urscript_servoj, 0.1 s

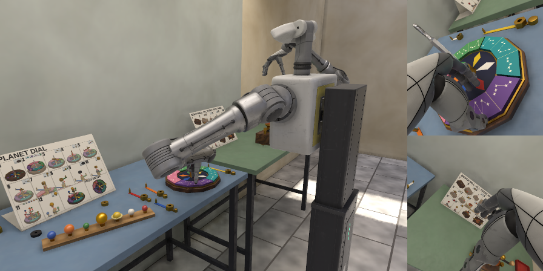R joints -9 90 58 122 98 -99 31, 408 -525 522, 0 0 -100, 100 0 0, 104, tips 9 -10 133, 25 112 135, 7 113 135, -11 113 131. L joints 39 60 -75 131 23 -51 49, 482 135 59, 1 -1 -100, -72 70 -1, 54, tips 13 -16 134, 26 -85 135, 6 -86 135, -11 -43 71. Torso joints 791. Base. Camera -341 1113 611, 60 -76 -26, -79 -62 -1
servoj([-0.1554, 1.5657, 1.0058, 2.1275, 1.7074, -1.7356, 0.5334]) # right
rq_move(0) # right
set_thumb([0.009, -0.010, 0.133]) # right
set_index([0.025, 0.112, 0.135]) # right
set_middle([0.007, 0.113, 0.135]) # right
set_ring([-0.011, 0.113, 0.131]) # right
servoj([0.6749, 1.0461, -1.3114, 2.2880, 0.3994, -0.8915, 0.8509]) # left
rq_move(123) # left
set_thumb([0.013, -0.016, 0.134]) # left
set_index([0.026, -0.085, 0.135]) # left
set_middle([0.006, -0.086, 0.135]) # left
set_ring([-0.011, -0.043, 0.071]) # left
set_torso([0.791])
set_base([0.000, 0.000, 0.0000])

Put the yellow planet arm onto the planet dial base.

servoj([-0.1558, 1.5656, 1.0042, 2.1267, 1.7064, -1.7341, 0.5324]) # right
servoj([0.7566, 0.9616, -1.3265, 2.3212, 0.4317, -0.9908, 0.8962]) # left
rq_move(138) # left
set_thumb([0.013, -0.018, 0.134]) # left
set_index([0.025, -0.083, 0.135]) # left
set_middle([0.006, -0.084, 0.135]) # left
set_base([0.000, 0.000, 0.0002])
